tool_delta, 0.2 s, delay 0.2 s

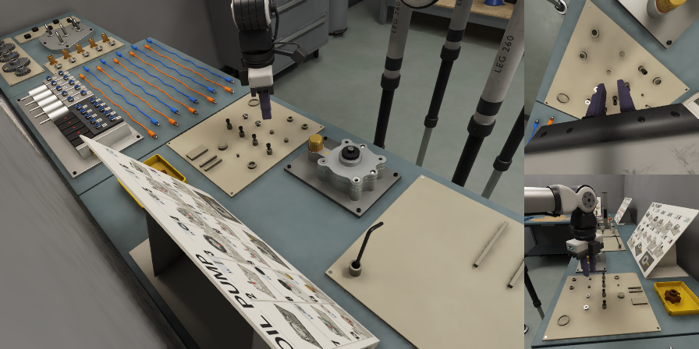R -47 453 656, 0 100 0, 2 0 -100, 21. Base. Camera 527, -9 71 70, 99 13 0

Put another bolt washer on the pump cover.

R473456535500500500500
